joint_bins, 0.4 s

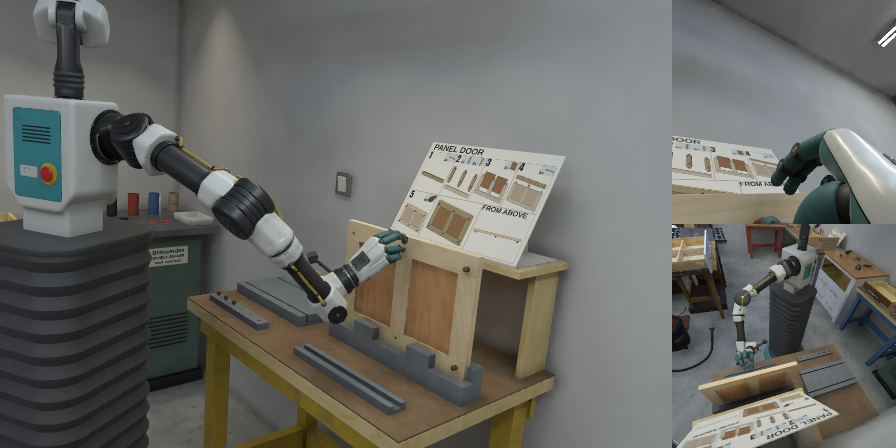R joints -44 69 64 -71 -84 -153, 280 -735 314, 85 -51 7, -31 -40 86, 27, tips 15 26 124, 24 67 125, 7 68 125, -10 40 66, -21 40 59. Torso joints 460. Base. Camera -1019 -1048 607, 92 34 -19, 36 -93 8

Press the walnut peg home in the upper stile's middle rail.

124 131 129 132 126 129 71 128 128 128 128 128 128 128 128 128 128 128 128 128 128 129 128 128 128 128
